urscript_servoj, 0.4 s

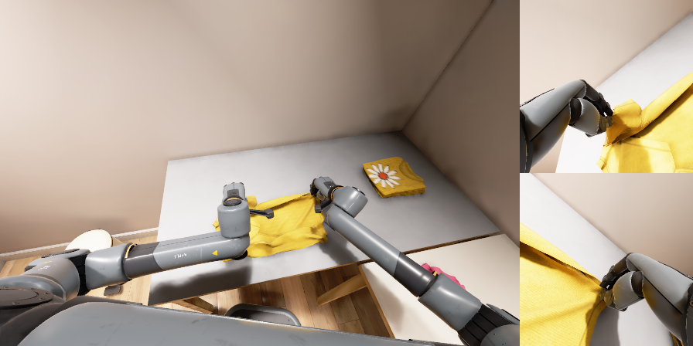R joints 12 41 -44 98 7 -38 43, 570 -169 819, 16 4 -99, 94 28 16, 0, tips 18 42 121, 24 57 124, 6 57 123, -13 54 121. L joints 17 43 -65 122 -16 -87 92, 461 113 896, 17 5 -98, -94 -29 -18, 0, tips 17 -43 122, 24 -57 124, 6 -55 124, -13 -52 121. Torso joints 737. Base. Camera 125 8 1486, 62 7 -78, 11 -99 0
servoj([0.2029, 0.7205, -0.7764, 1.7107, 0.1295, -0.6698, 0.7471]) # right
rq_move(255) # right
set_thumb([0.018, 0.042, 0.121]) # right
set_index([0.024, 0.057, 0.124]) # right
set_middle([0.006, 0.057, 0.123]) # right
set_ring([-0.013, 0.054, 0.121]) # right
servoj([0.2881, 0.7537, -1.1346, 2.1230, -0.2719, -1.5226, 1.6033]) # left
rq_move(255) # left
set_thumb([0.017, -0.043, 0.122]) # left
set_index([0.024, -0.057, 0.124]) # left
set_middle([0.006, -0.055, 0.124]) # left
set_ring([-0.013, -0.052, 0.121]) # left
set_torso([0.737])
set_base([0.000, 0.000, 0.0000])

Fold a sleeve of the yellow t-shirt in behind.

servoj([0.0966, 0.6766, -0.7116, 1.7072, -0.0395, -0.5463, 0.7886]) # right
rq_move(254) # right
set_thumb([0.019, 0.048, 0.119]) # right
set_index([0.024, 0.052, 0.122]) # right
set_middle([0.006, 0.056, 0.123]) # right
servoj([0.2473, 0.7452, -1.2191, 2.1056, -0.4418, -1.5302, 1.6790]) # left
set_thumb([0.018, -0.049, 0.119]) # left
set_index([0.023, -0.051, 0.122]) # left
set_middle([0.006, -0.054, 0.123]) # left
set_base([0.000, 0.000, 0.0002])
